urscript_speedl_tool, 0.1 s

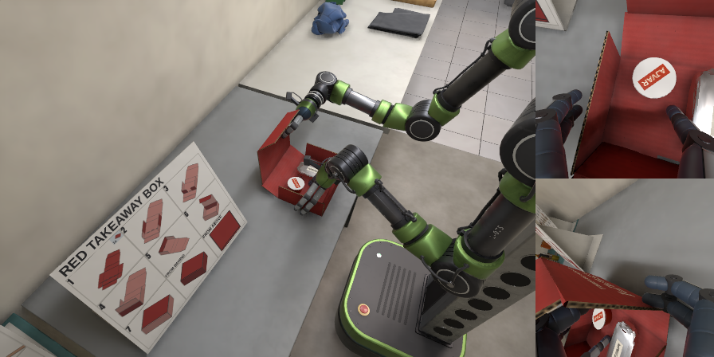R 46 751 819, -66 60 -45, 0 60 80, 45, tips 0 -33 130, 12 32 131, -12 28 130. L 119 815 622, -47 88 -1, 34 19 92, 116, tips 0 67 146, 12 -66 147, -12 -66 147. Base. Camera 847, 0 76 65, 100 0 0

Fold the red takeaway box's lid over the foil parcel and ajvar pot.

speedl(in_tool([0.035, 0.089, -0.046, -0.07, -0.17, 0.17]), a=5) # right
rq_move(176) # right
set_thumb([0.000, 0.000, 0.000]) # right
set_index([0.000, 0.000, 0.000]) # right
set_middle([0.000, 0.013, -0.003]) # right
speedl(in_tool([0.000, 0.000, 0.000, 0.00, 0.00, 0.00]), a=5) # left
rq_move(1) # left
set_thumb([0.000, 0.003, -0.010]) # left
set_index([0.000, 0.000, 0.000]) # left
set_middle([0.000, 0.000, 0.000]) # left
set_base([0.000, 0.000, 0.00])
